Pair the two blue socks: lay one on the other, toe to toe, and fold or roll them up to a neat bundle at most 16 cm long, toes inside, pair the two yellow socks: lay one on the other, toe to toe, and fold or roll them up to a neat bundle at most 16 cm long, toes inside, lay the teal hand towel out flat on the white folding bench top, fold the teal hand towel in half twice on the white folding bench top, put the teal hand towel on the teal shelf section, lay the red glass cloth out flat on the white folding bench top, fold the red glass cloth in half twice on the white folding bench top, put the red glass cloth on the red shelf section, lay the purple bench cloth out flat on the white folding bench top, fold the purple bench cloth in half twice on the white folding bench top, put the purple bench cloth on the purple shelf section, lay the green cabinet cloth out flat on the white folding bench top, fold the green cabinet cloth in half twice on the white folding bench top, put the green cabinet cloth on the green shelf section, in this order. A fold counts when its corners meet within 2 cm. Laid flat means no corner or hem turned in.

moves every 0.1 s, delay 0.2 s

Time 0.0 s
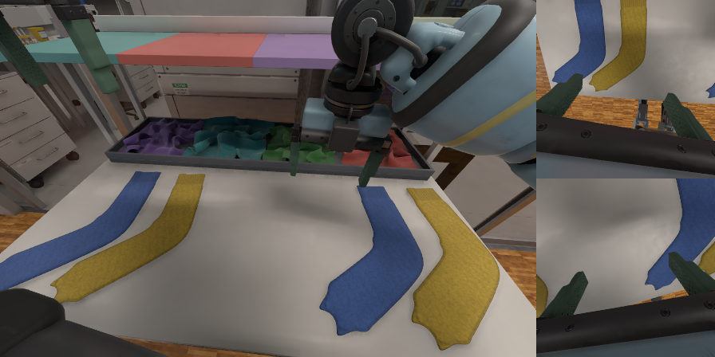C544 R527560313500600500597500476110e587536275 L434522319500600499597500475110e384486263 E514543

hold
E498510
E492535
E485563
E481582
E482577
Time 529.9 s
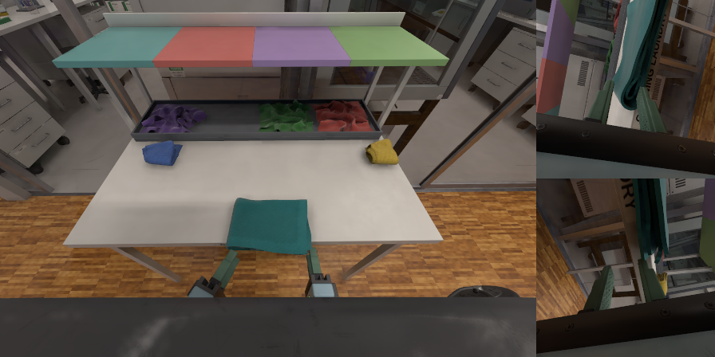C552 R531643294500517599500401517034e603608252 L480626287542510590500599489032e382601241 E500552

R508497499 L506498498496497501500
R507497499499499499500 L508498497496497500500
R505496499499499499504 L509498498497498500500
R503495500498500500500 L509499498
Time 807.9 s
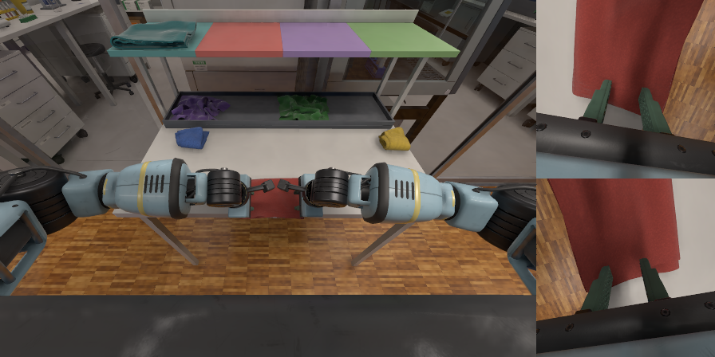C552 R523631331483589542500457590038e606573285 L487631330517589542499542409038e403568292 E500552

hold
hold
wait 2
R501496499502500501500 L499497500502501500500
R502489499505499501500 L498490499505501499500
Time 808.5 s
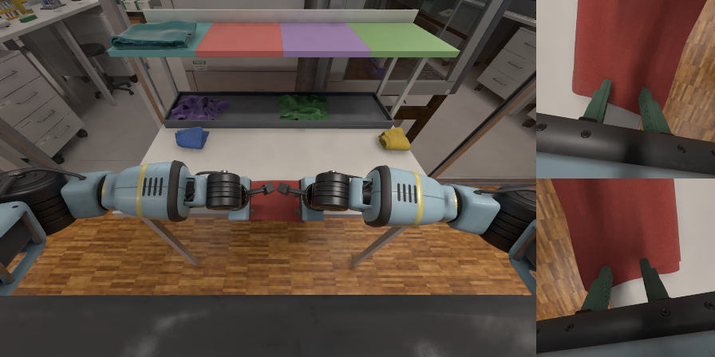C552 R523632328483589541500458591038e607573284 L487631329517589541499542409038e403569292 E500552

R502483500508499502500 L498484499508501498500
R501482499510499502500e508495496 L498483498510502498500
R500489495511500501500e507500495 L498489495511501498500
R500496490512500500500e504507494 L499497490512500499500
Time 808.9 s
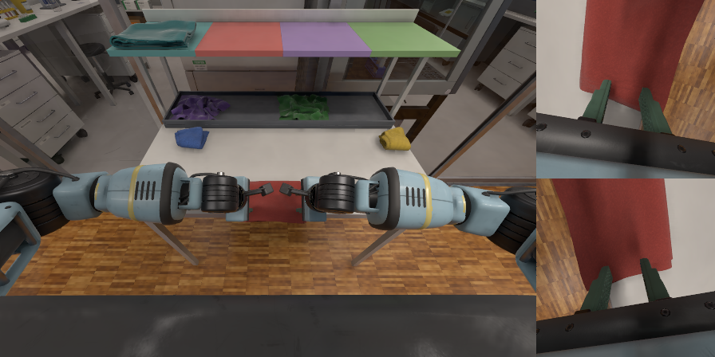C552 R524627328481586547500452588039e609572282 L487628328519586547499548412039e400568290 E500552

R500501484513500500500 L500501484513500500500
R500501480514500500500 L500501480514500500500
R500502478515500500500 L500501478514500500500
R499502479515500500500 L500502479514500500500
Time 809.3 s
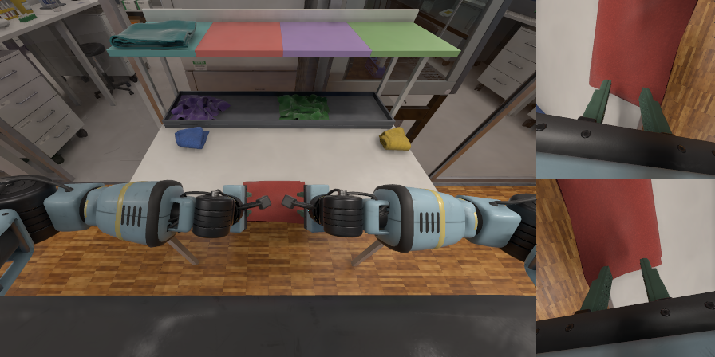C552 R524624323480576561500437578039e612574280 L486625324520576561499563422039e398571288 E500552

R499503483514500500500 L500502483514500500500e505515494
R499503487513500500503 L500503487513500500503e505513495
R500506493512500500500 L500506492512500500500e505514495
R500509497511500500503 L500509496512500500506
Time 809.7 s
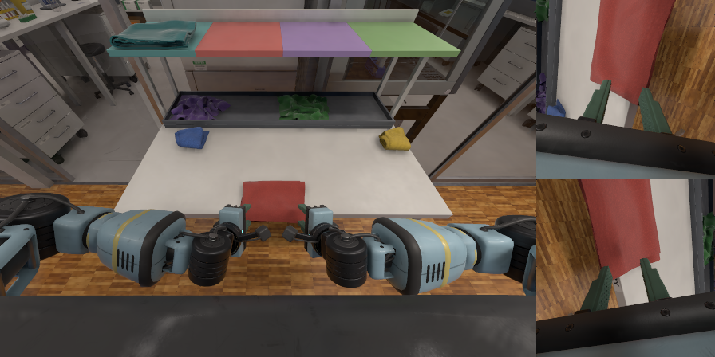C552 R524625315480561576500422563039e612582275 L486625315521562576499578437039e399578285 E500552

R500511499511500500500 L500511499512500500500
R500514499511500500503 L500515499511500500500
R500515498511500500500 L501515498510500500500
R500514498509500500500e495510495 L500514499509500500505
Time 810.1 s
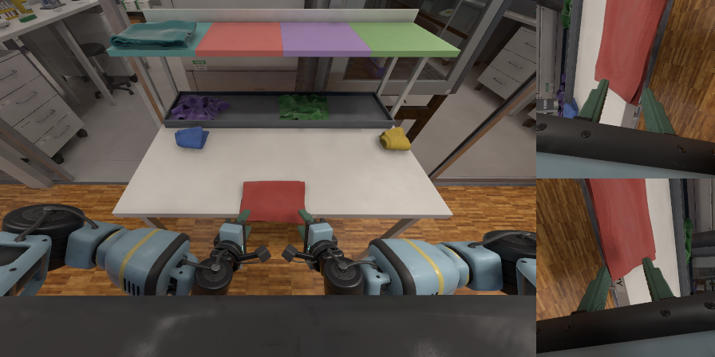C552 R524628313480548586500413549045e611588271 L486628313521547586499588452045e401584282 E500552

R500512499506500500500 L500511500506500500500
R500507500504500500500 L500508500504500500500
R500504499
R500502500501500500505
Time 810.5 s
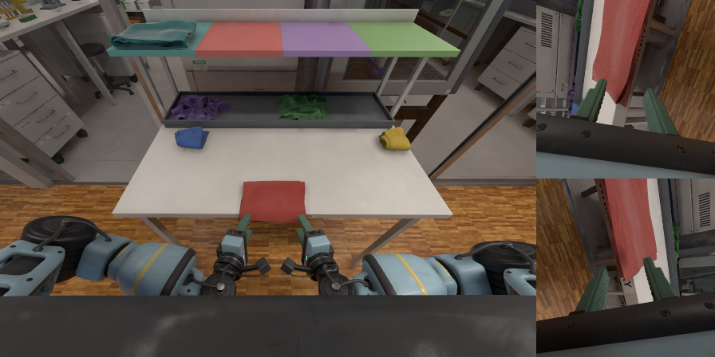C552 R524634312480536591500407536048e609593268 L486634313521536591499593464050e403590280 E500552

hold
hold
hold
R500500500500500500505
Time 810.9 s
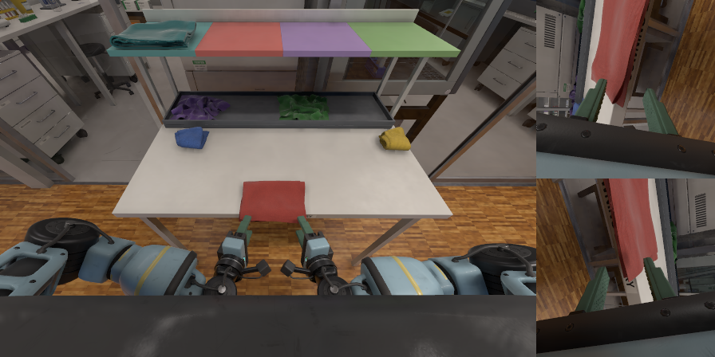C552 R524635312480534592500406534048e608594267 L486635312521534592499594465050e403591279 E500552

R500500500500500500497
hold
hold
R500503496501500500500
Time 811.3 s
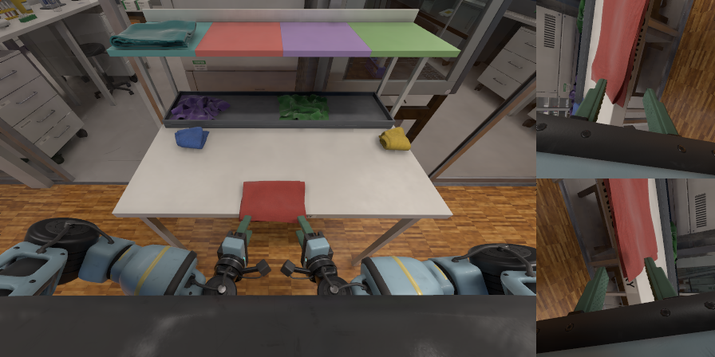C552 R524635312480534592500406534050e608594267 L486635312521534592499594465050e403591279 E500552

R500506492503500500500
R499510490505500500500
R499513490505500500500
R498516492505499500500
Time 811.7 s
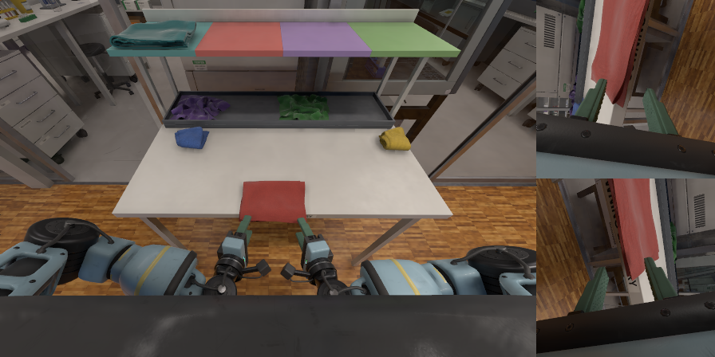C552 R524636311480532593500405532050e608595266 L486635312521534592499594465050e403591279 E500552

R497519496505500500500
R496521498504500500500e488510498
R496521498503500500500e487509499
R496517499503500500500
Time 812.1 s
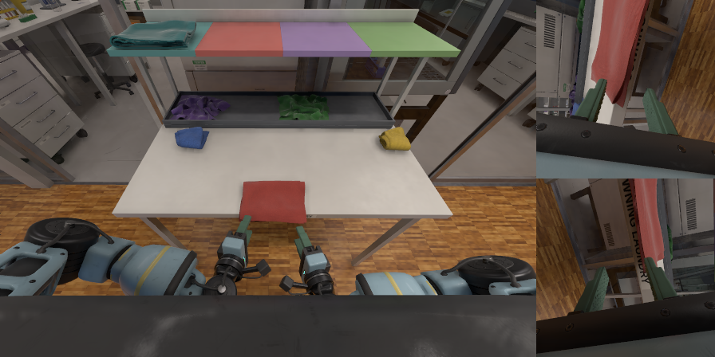C552 R523643308480525595500403525050e605600263 L486635312521534592499594465050e403591279 E500552

R497513499
R498507499
R500502500500500500500
R500500500
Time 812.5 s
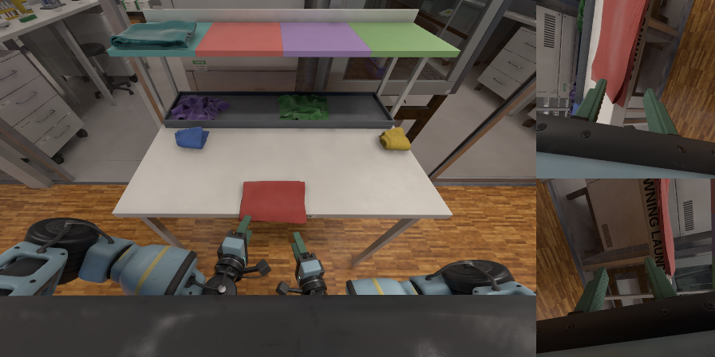C552 R521651307480521596500402521050e600604263 L486635313521534592499594465050e403591279 E500552

hold
hold
R504499501500498500500
R510498502499496501500
R517497503499494502500
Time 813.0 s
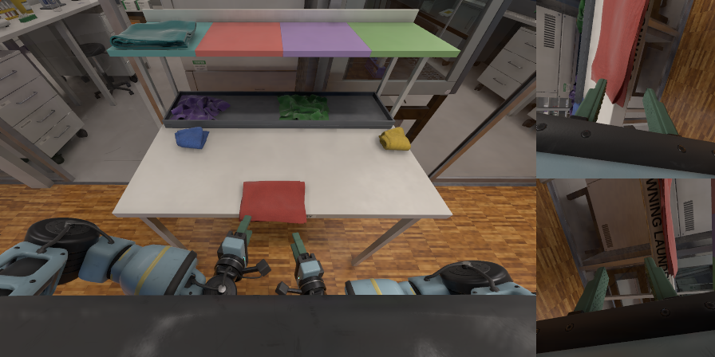C552 R521651307480520596500402521050e600604262 L486635313521534592499594465050e403591279 E500552

R521496504499492502500
R523496504498491502500
R523496504498491502500e527475500
R518497503499492502500
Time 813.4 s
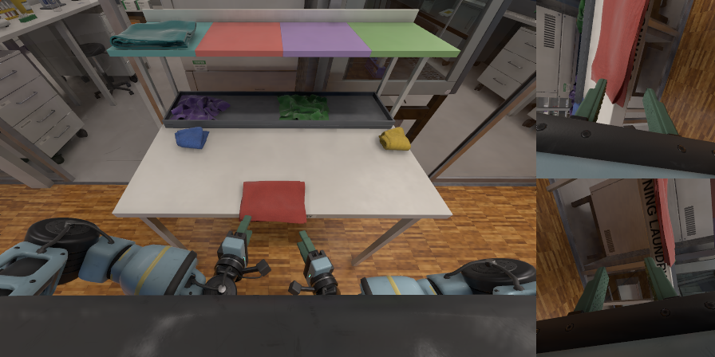C552 R527650308471521593500403522050e609598262 L486635313521534592499594465050e403591279 E500552

R512498502499495501500
R506499500
R502500500500499500500
hold
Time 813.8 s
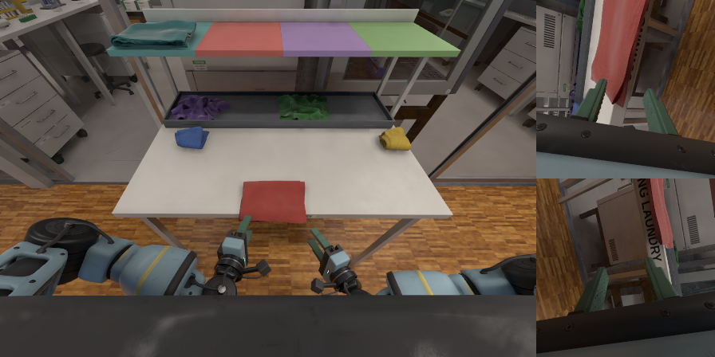C552 R535648309461522589500403525050e618589261 L486635312521534592499594465050e403591279 E500552

hold
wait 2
R500500500500500500490
R499500500
hold
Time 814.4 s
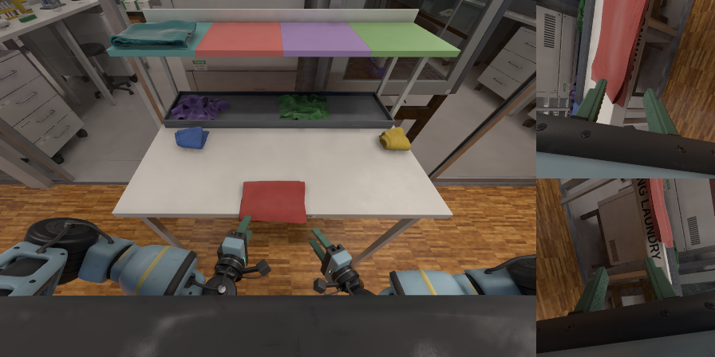C552 R536648309460522589500403525050e619589261 L486635312521534592499594465050e403591279 E500552

hold
R500501500500500500490
R499501500
R498501500500500500490
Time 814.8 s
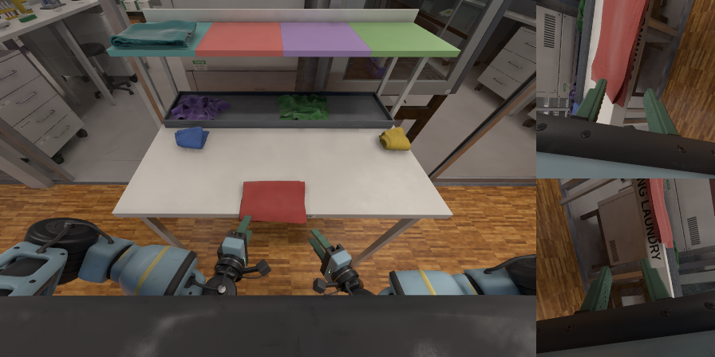C552 R536648309460522589500403525040e619589261 L486635312521534592499594465050e403591279 E500552

R498501500
R498501500
hold
R500500500
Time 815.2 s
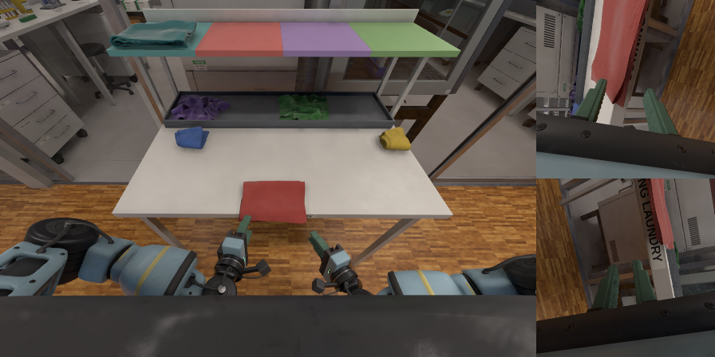C552 R535649309460522589500403525020e618589261 L486635312521534592499594465050e403591279 E500552

R500500500500500500490
hold
hold
hold
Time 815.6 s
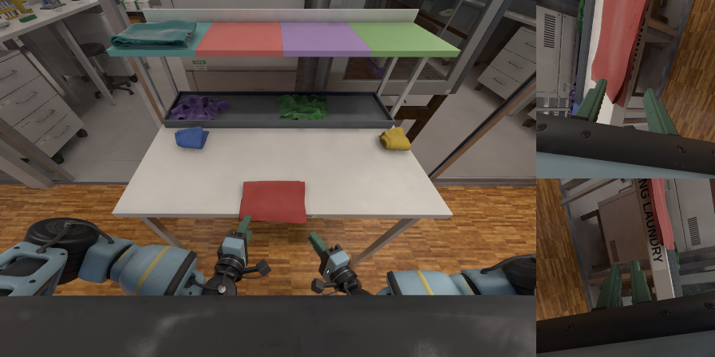C552 R535649309460522589500403525009e618589261 L486635312521534592499594465050e403591279 E500552

R497499499500501500507
R494496497499503499514
R491493496498505498500
R489490495497506498506
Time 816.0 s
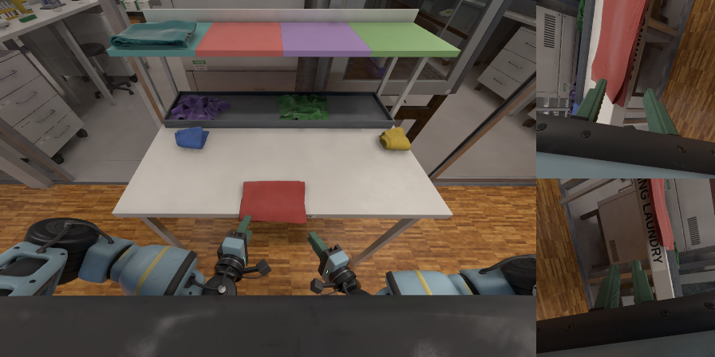C552 R534649309461523589500403525023e618590261 L486635312521534592499594465050e403591279 E500552

R489489496497506499500
R490489497497506498507
R490489501498506498500e489503508
R491488504497505499507e490501509
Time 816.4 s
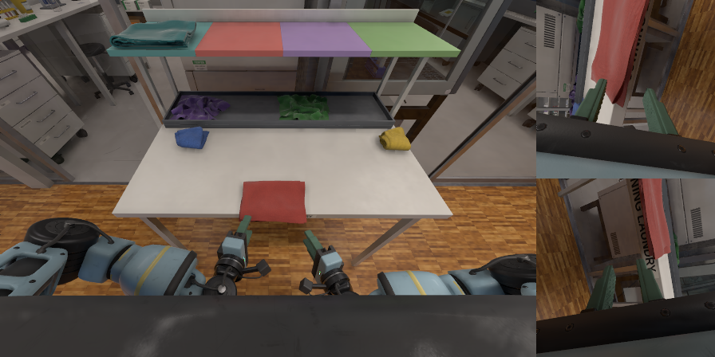C552 R530644307469527591500404529036e615592262 L486635312521534592499594465050e403591279 E500552

R492486507497504499500e492500509
R493487508497504498506e493500508
R495488507498504499500e493499507
R497492506
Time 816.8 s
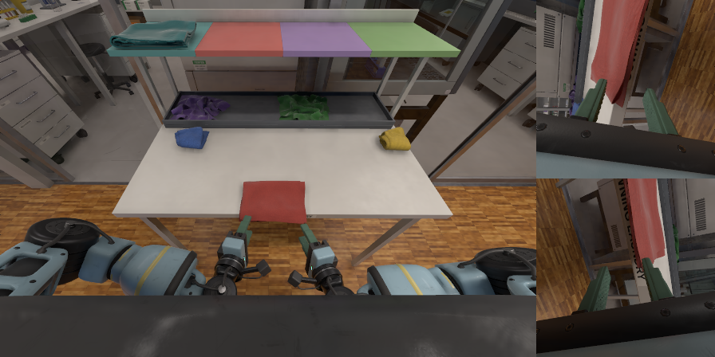C552 R526639309477532592500406533049e611593265 L486635312521534592499594465050e403591279 E500552

R498496503
hold
hold
hold
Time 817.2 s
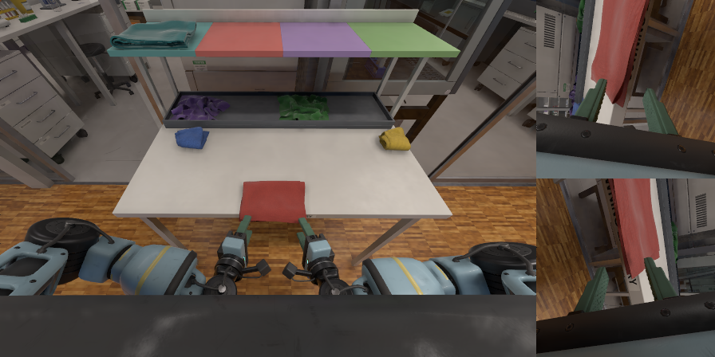C552 R525636311479533592500406534050e609593268 L486635313521534592499594465050e403591279 E500552

R500500503500500499504 L500500503
R501500507 L500500507500500500505
R501500512500501500500 L500500511
R501500515 L500501514e500494505
R500499516 L500501515501500500500e501494506
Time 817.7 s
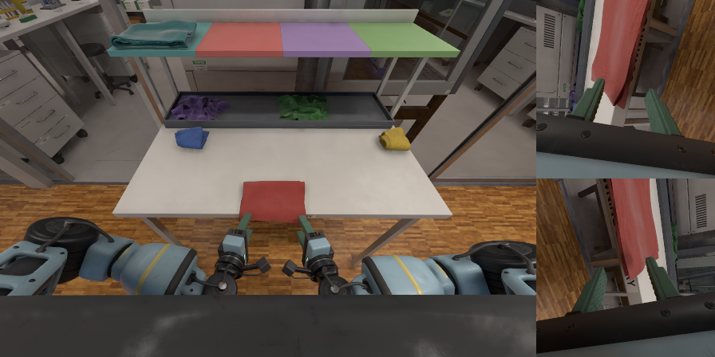C552 R525636313480534592500406534054e609593268 L486635315521534592499594465055e403590280 E500552

R500499516 L500500514
R500500512 L500500511
R500499508500500500494 L499500508500501500492
R500498504 L499499504
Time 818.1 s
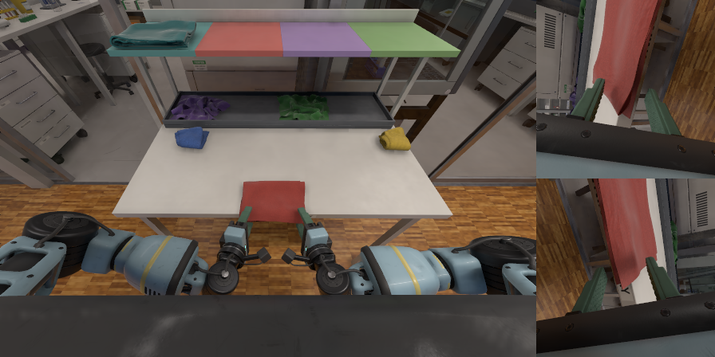C552 R525636320481533592500406534054e608591270 L486636320521533592499594466055e404588281 E500552

R500497501500500500493 L500498501500500500488
R500496500 L501496499
R500496499500500500493 L501495498500500500493
R500497499 L500496499
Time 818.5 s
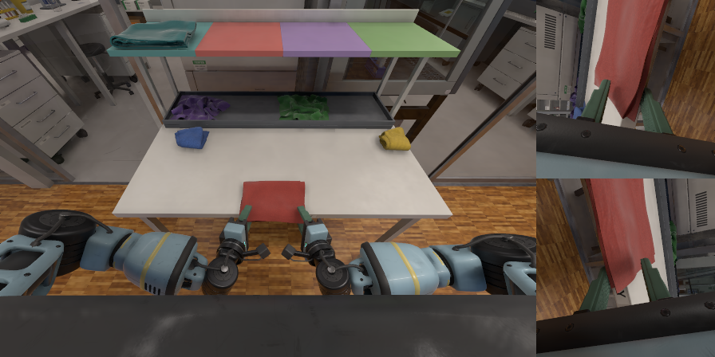C552 R525635321480534592500406534041e608590271 L486635322521533592499594466041e403587282 E500552

R500498499500500500492 L500498499500500500491
R500499499 L500499499
R500500499500500500491 L499500498500500500492
R500501498 L499501498
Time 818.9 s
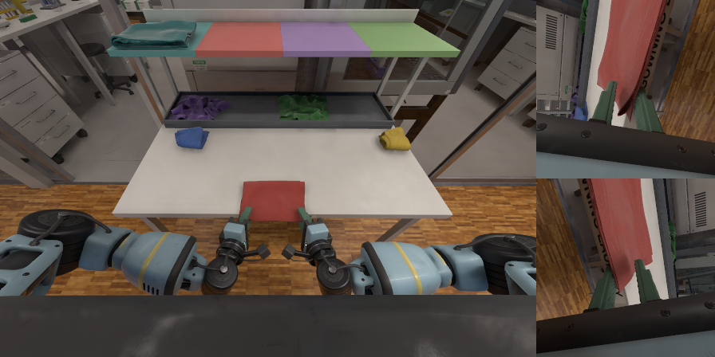C552 R525634321480534592500406534026e609590271 L486634321521533592499594466025e403587282 E500552

R500501498500500500492 L500502498500500500491
R500502498 L501502498500500500492
R500503499500500500497 L500502498500500500497
R500503499 L500502499500500500497
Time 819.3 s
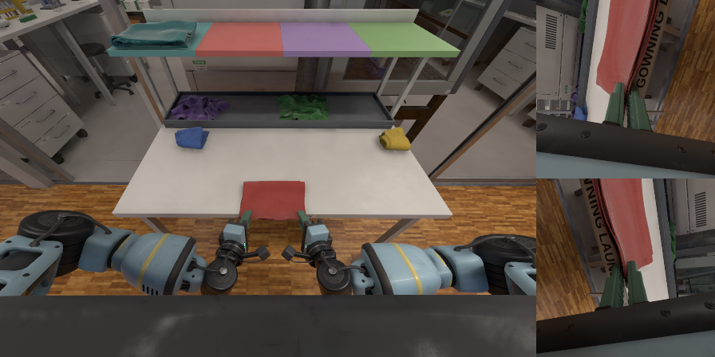C552 R525634320480534592500406534007e609590270 L486634321521533592499594466007e403587281 E500552

L500503499
R500504498 L500503499
hold
L500503499499500500490
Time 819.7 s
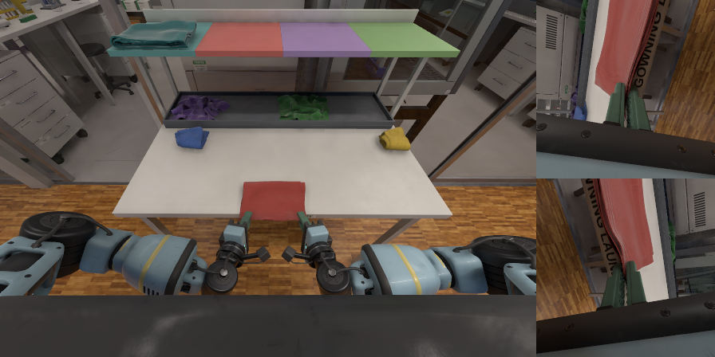C552 R525634320480533592500406534005e609591270 L486635320521533592499594466006e403588281 E500552

hold
hold
L499503499
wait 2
L500502500
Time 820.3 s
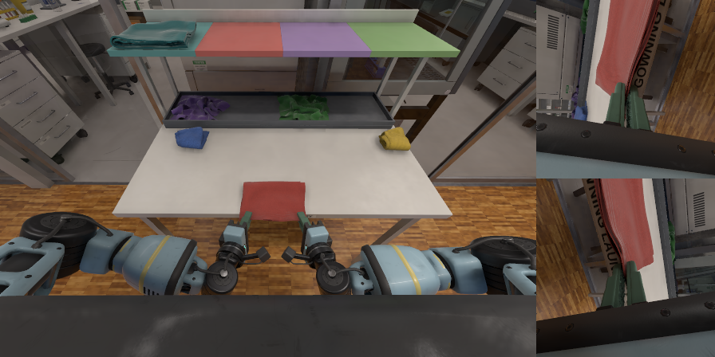C552 R525635320480532593500406533005e608591270 L486634320521532592499594467005e403588281 E500552

R500496500e503504486 L500496501499500500500e494507485
R500485501500500500500e505505469 L500486501500500500500e488511466
R500475502501500500490e504501460 L500475502e488506457
R501469502e501496460 L499469502502500500500e493501457
R501472501501500500500e498493465 L499471501e497497461
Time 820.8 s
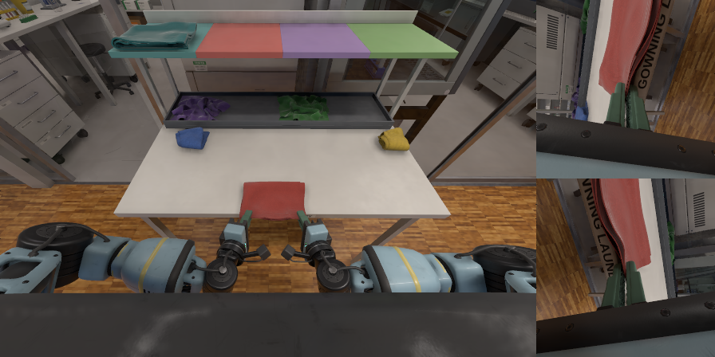C552 R525634321480533592500406534005e610595265 L486634322521533592499594467005e400593276 E500552

R501476500e496490470 L500476500e501493466
R500480500e494489473 L500480500e503491469
R500483499e492491471 L500483498e505493467
R500489497499500500500e490494468 L500489497499500500500e508495464
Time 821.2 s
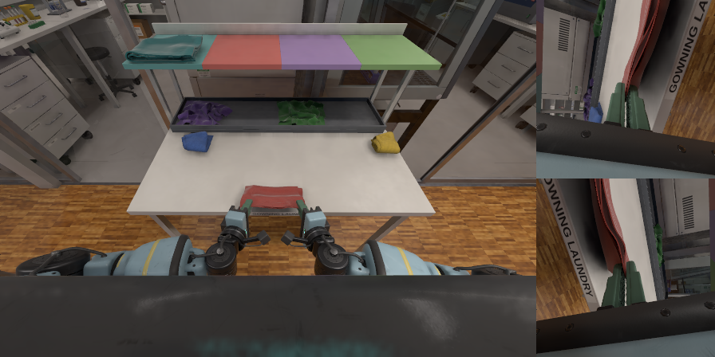C552 R525633331480531593500405532004e609604259 L486633332521531593499595468005e399603268 E500552

R500500495498500500500e489500468 L500500496498500500500e510502465
R500507496497500500500e492505479 L500507496497500500500e507507476
Re497506491
R500499500
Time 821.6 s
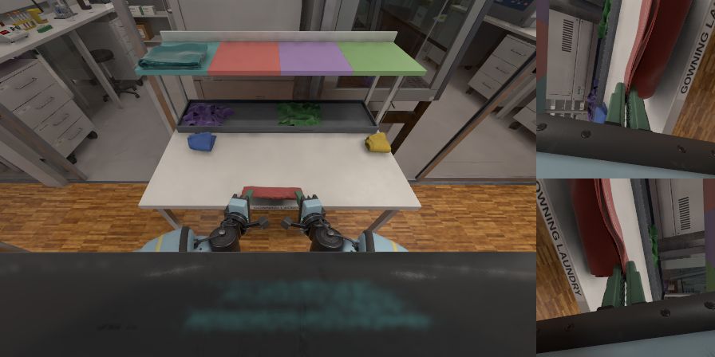C552 R525637342480532593500406533004e605610258 L486637343521532592499595467005e402610266 E500551

L500496501
hold
hold
R500499501 L500499501
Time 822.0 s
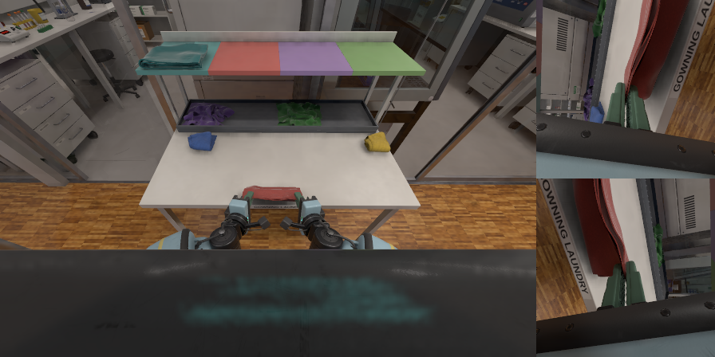C552 R525639341480534592500406535004e604611256 L486638342521534592499594465005e402612263 E500552

R500494503 L500494503499500500500
R500488506498500500500 L500488505498500500500
R500480510495500500500 L499480509496500500500
R499473513494500500500 L499473513494500500500
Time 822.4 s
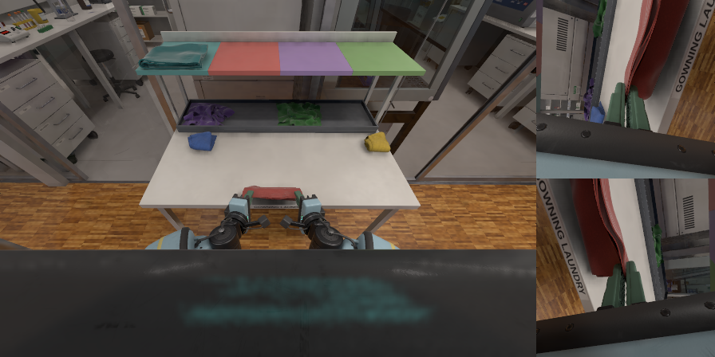C552 R525637342480534592500406535004e604611256 L486637343521535591499593465005e402612264 E500552

R499466515493500500500 L499467516493500500500
R499462517493499500500 L499464517492500500500
R499462518494499500500 L498463518493500500500
R499464518494500500500e498480528 L498464518494500500500
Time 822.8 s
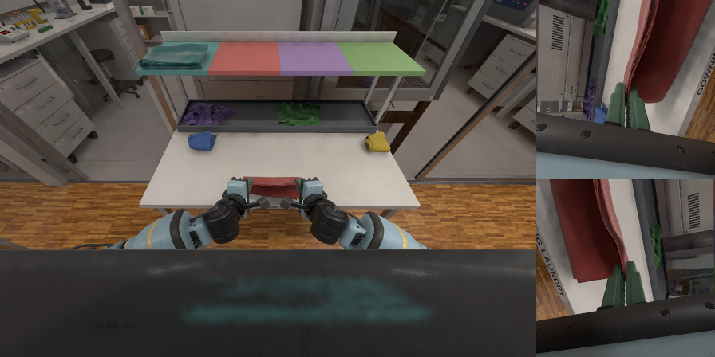C552 R525625348480543588500410544004e605607264 L486625348521543588499590456005e402607270 E500552

R499465518495500500500e497481527 L498466517496500500500
R498465518497500500500e495483524 L498466517497500500500
R498469517497500500500e493485522 L497469517497500500500
R497466518498500500500e492483522 L497466519498499500500
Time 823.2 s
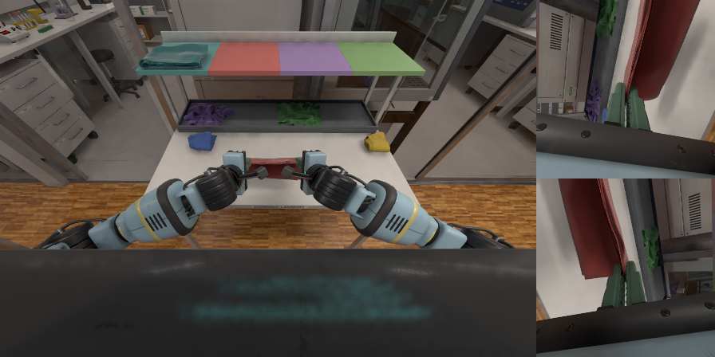C552 R524609356480549585500414551004e604599276 L485610356521549584499586450005e402600281 E500552

R496468518498500500500 L496468519497499500500
R496467519498500500500 L496467519
R496467519498500500500 L495467519498500500500
R495466519 L495467519
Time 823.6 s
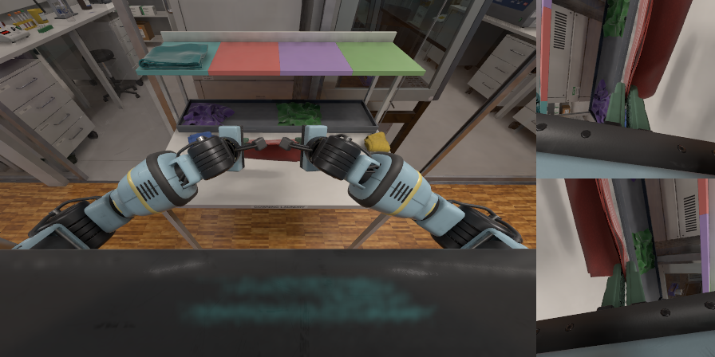C552 R523595364480552583500415553004e601592285 L484596364521553582500584446005e404592289 E500552

R495466519499500500500 L495466519499500500500
R495467518 L495467518
R495467518 L496467518
R495467518 L495466518501500500500
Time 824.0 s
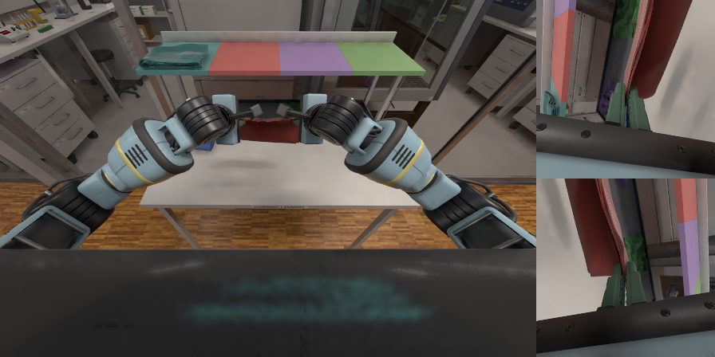C552 R521581372480554582500416555004e596584294 L482582372521554581500583445005e406584296 E500552

R495465518502500500500 L495464518
R495465517 L495464517502500500500
R495464517503500500500 L495464517503500500500
R495464518504500500500 L494465518504500500500
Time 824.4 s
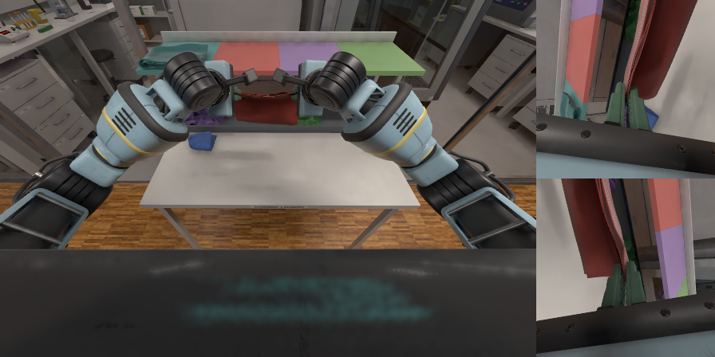C552 R519567380480553582500416554004e590576301 L480567380521553582500584445005e408575301 E500552

R494466517504500500500 L494467518504500500500
R495468518504500500500 L495469518504500500500
R494470518504500500500 L495470519504500500500
R494472519504500500500 L494472520504500500500
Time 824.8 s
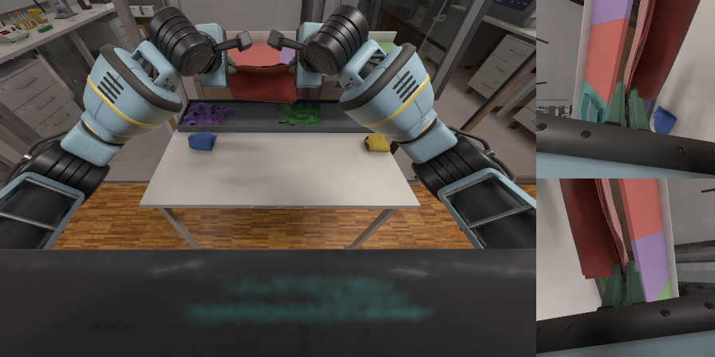C552 R516552387480549585500413550004e585566306 L477552388521549585499587450005e410567305 E500552

R494475521504500500500 L494474521504500500500
R493476522505500500500 L494475522504500500500
R493477523505500500500 L493476523505500500500
R493478523505500500500 L492478524506500500500
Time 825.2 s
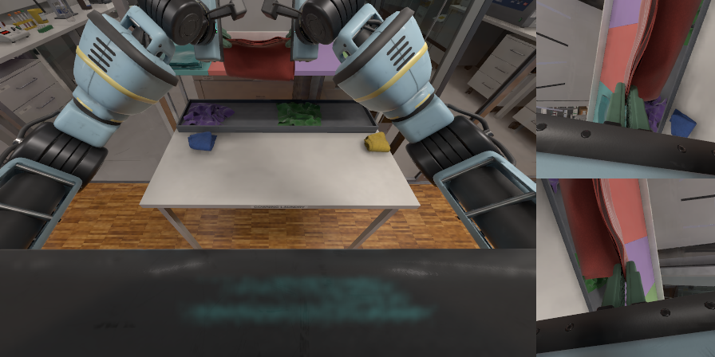C552 R514540396480544588500411545004e579558309 L475540397521544587499589455005e412559307 E500552

R493483523505500500500 L493483523505500500500
R494488522505500500500 L494489521505500500500
R495493520505500500500 L494493520504500500500
R495497519504500500500 L494497520504500500500
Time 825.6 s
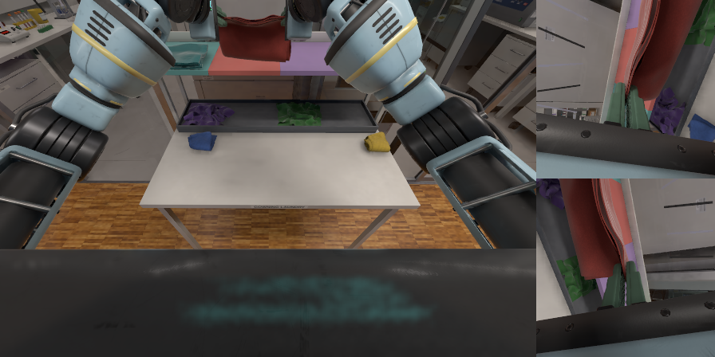C552 R511532406480538590500408539004e572551311 L472532407521538590499592461005e415554309 E500552

R496499518503500500500 L496498518504500500500
R496499516503500500500 L496499516
R497499513 L497499512502500500500
R498499508502500500500 L498499508
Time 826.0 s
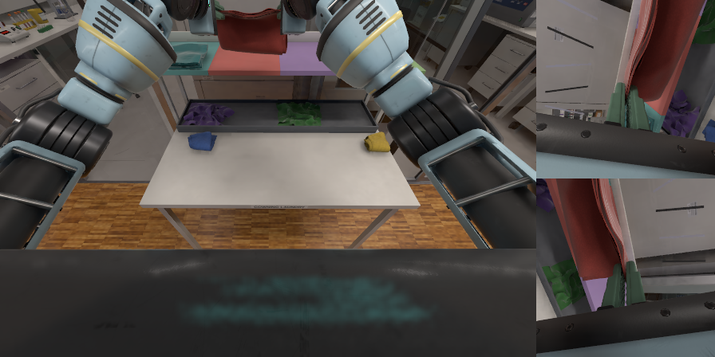C552 R509531414480533592500406534004e566548312 L470531415521533592499594466005e418552310 E500552

R499500504 L499500504501499500500
hold
R500500500
hold
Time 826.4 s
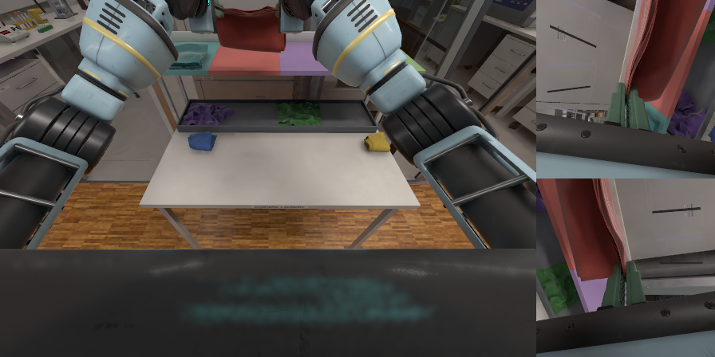C552 R508531418480531593500405532004e563547312 L469531418520532593499595468005e420551311 E500552

hold
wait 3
B506501500
B517503500
B530506500
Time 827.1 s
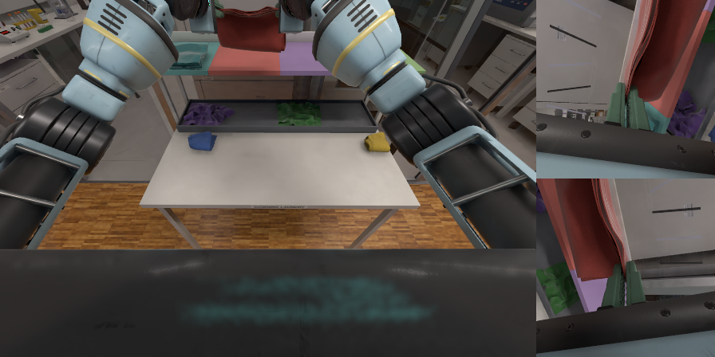C552 R508530418480531593500405532004e563547312 L469531418520532593499595468005e420551311 E500552

B542509500
B552511500
B558512500
B561512501
